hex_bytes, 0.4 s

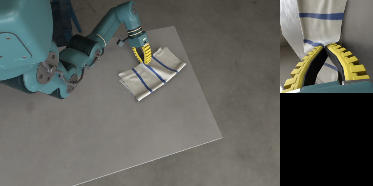R 106 792 457, 40 70 -59, -61 69 40, 0. Camera 817, 9 93 36, 100 -10 0

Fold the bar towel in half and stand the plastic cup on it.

7FE8027FC800800800CDE
